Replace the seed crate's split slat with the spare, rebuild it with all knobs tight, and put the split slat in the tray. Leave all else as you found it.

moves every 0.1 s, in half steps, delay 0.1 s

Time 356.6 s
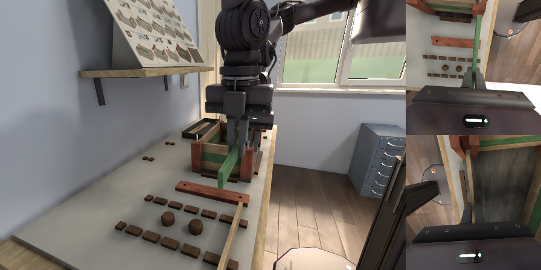C520 R540568392500600500407500537007e574463448 L515541333500600500592500462007e549444274

R504508502
R504504502
R504502502
R504504502
R503504499
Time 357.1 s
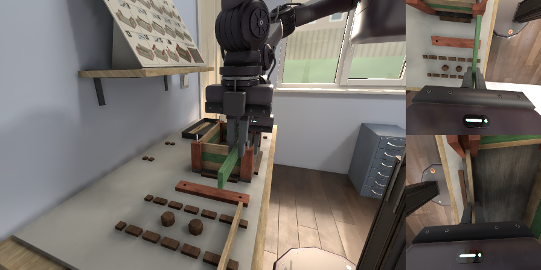C520 R540570392500600500407500537007e574464447 L515541333500600500592500462007e549444274

R503502499
R504502502
R504502502
hold
R502502501
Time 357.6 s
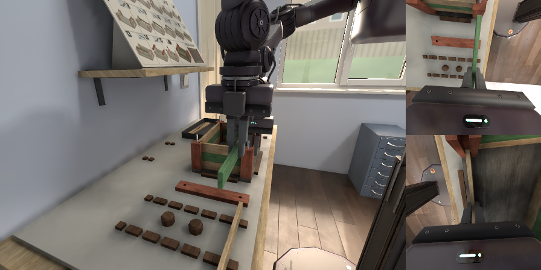C520 R540571392500600500407500537007e574465447 L515541333500600500592500462007e549444274

R502504501
R502498501
hold
hold
hold
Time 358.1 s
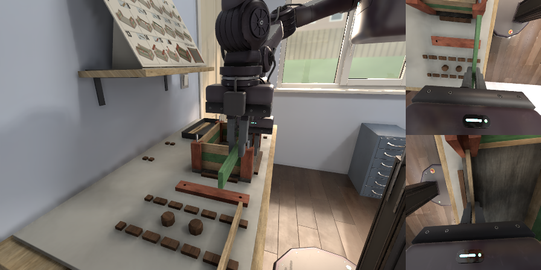C520 R540571392500600500407500537007e574465447 L515541333500600500592500462007e549444274

hold
hold
R504498502500500500517
hold
hold
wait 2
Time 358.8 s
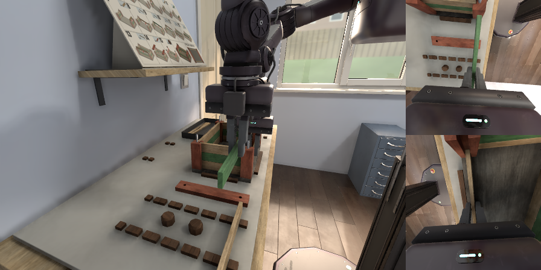C520 R540571392500600500407500537018e574465447 L515541333500600500592500462007e549444274

hold
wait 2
R502488501
R502474501
R504454500
R507436499
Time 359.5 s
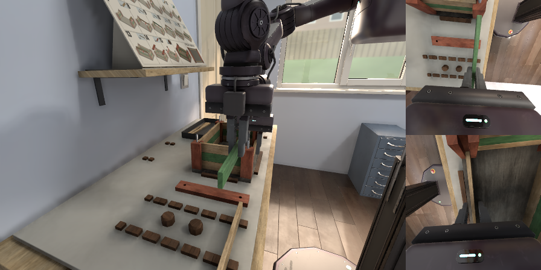C520 R539569392500600500407500537024e574464448 L515541333500600500592500462007e549444274

R504426502
R505428509
R508436521500504500500
R510448535500508500500e504464535
R516460556500510500500e508452545
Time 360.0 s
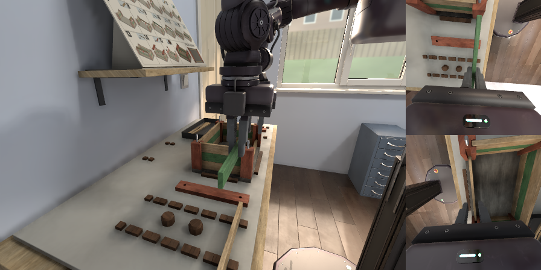C520 R540551394499600500408500538024e573455455 L515541333500600500592500462007e549444274

R521470574501514498524e517458559
R523480579501518498500e527480565
R519488577500524500500e531492563
R517498574500530500500e531498556
R514502570500532500500
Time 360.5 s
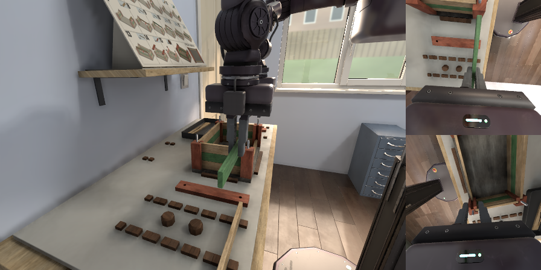C520 R545543413500600500415500552025e579446472 L515541333500600500592500462007e549443274

R513502568500534500500
R515502568500536500500
R513502572500536500500
R512502574500534500500
R512502569500534500500
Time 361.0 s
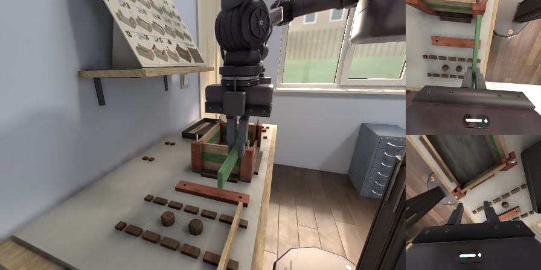C520 R548544432500600500437500577048e590447486 L515541333500600500592500462007e550444274

R512502560500532500500e529496527
R510502544500524500500
R506500529500514500500
R505500513500506500500
hold
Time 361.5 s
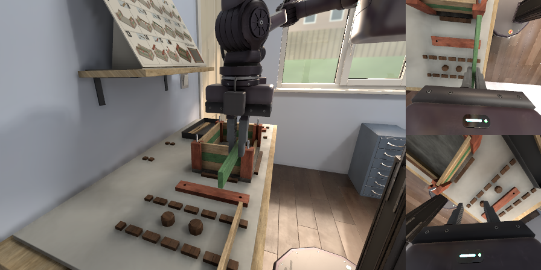C520 R550545446500600500458500591048e599447494 L515541333500600500592500462007e549444274

hold
hold
hold
R505504509500506500500
R505508518500512500500
R508516530500520500500
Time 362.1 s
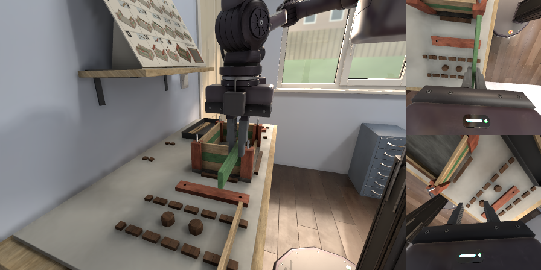C520 R550545447500600500460500592048e599447494 L515541333500600500592500462007e549444274

R510524540500528500500
R512530545500534500500
R513530548500536500500
R511530547500534500500
R511528547502534501500
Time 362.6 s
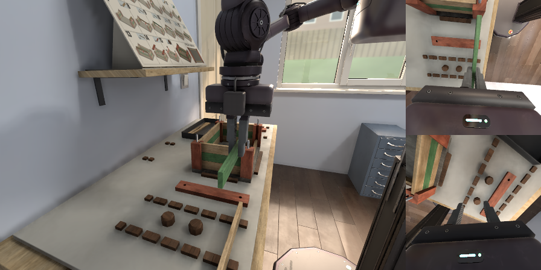C520 R552552458500600500486500599048e605451498 L515541333500600500592500462007e550444274

R510528549502536501500
R507530547499536502500
R509530548499536502500e515510507
R513530548500534500500
R509530544500528500500
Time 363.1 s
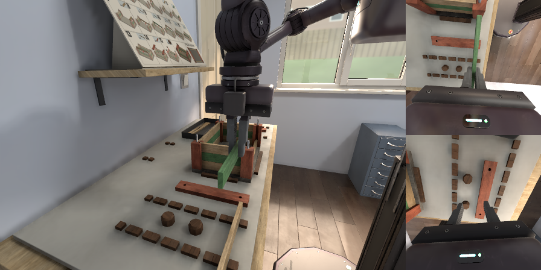C520 R554561471500600500520500598048e612455501 L515541333500600500592500462007e550444274

R506534534500522500500
R506536520500514500500
R503534508500506500500
R501526503
R500518500
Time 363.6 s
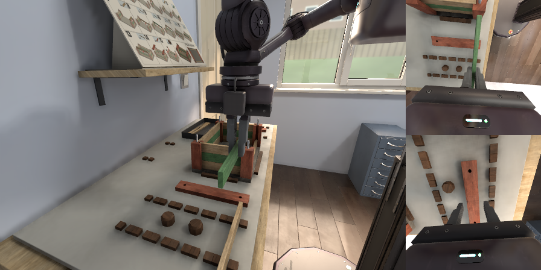C520 R555570479501600500538500593048e613460501 L515541333500600500592500462007e550444273

hold
R504502500
hold
hold
hold
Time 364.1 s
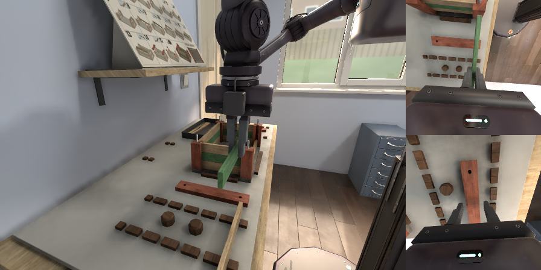C520 R555573479500600500537500593048e612461500 L515541333500600500592500462007e550444273

L508498512
L513498528
L523498550
L532500570
L537498583
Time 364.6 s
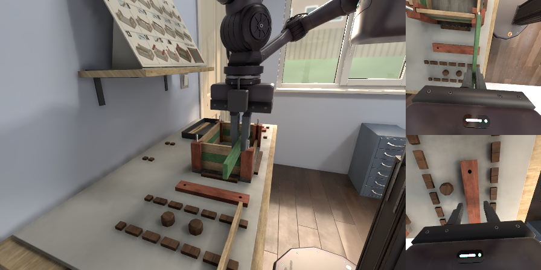C520 R555573478500600500537500593048e612461500 L519541341500600500592500462007e546444276

L539498588e437498566
L539500586e439498571
L539498582e445502576
L539498582
L537496583
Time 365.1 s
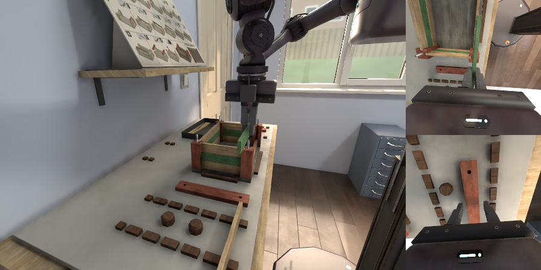C520 R555573479500600500537500593048e612461500 L529542364500600500592500462007e530444294

L538496586
L538498584
L535500576
L530502564e484506578
L524508548e489504561
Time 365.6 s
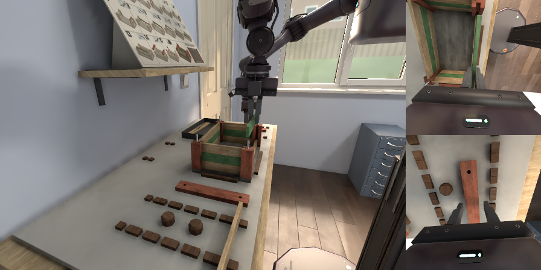C520 R555573479500600500537500593048e612461500 L538542387500600500592500462007e520447318

L514514531
L507518514
L503520503
L501522498
L501520498
